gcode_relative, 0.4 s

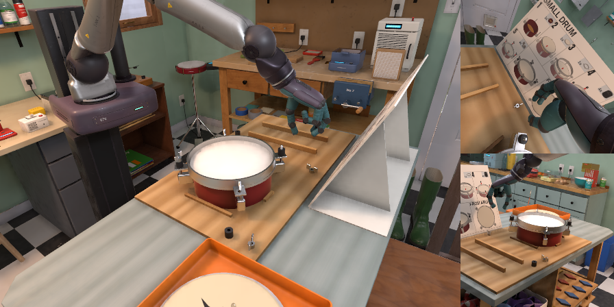R 671 266 142, 0 0 -100, 76 65 0, 30, tips 15 24 124, 24 69 125, 7 70 125, -10 40 66, -21 39 60. Base. Camera 1039 -318 469, -64 58 -50, 69 72 -5

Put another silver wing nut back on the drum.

G91 G1 X5.6 Y9.9 Z-3.1 A0.2 B0.2 C16.2 S29.2
M100 (middle) 0.0 -1.2 -0.2
